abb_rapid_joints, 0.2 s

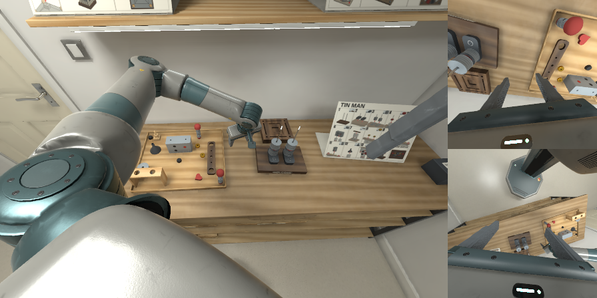R joints 104 36 -64 124 -59 99 -99, 410 -107 1360, -4 19 -98, -26 95 20, 128. L joints 79 47 -103 111 -127 83 -50, 604 315 961, 27 27 -92, -83 56 -8, 74. Torso joints 864. Base. Head 36 51. Camera 118 46 1583, 50 37 -78, 59 -81 0
T_ROB_R: MoveAbsJ [103.9,36.0,-63.6,124.1,-58.9,99.4,-98.6], vmax, fine, tool0;
T_ROB_R: g_MoveTo 128.0;
T_ROB_L: MoveAbsJ [78.6,46.6,-103.5,111.3,-127.0,82.6,-50.5], vmax, fine, tool0;
T_ROB_L: g_MoveTo 73.8;
Set_torso [864.1];
Set_base [0.0,0.0,0.0];
Set_head [36.3,50.9];

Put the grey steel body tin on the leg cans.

T_ROB_L: MoveAbsJ [77.2,55.8,-101.0,112.6,-123.2,81.0,-44.8], vmax, fine, tool0;
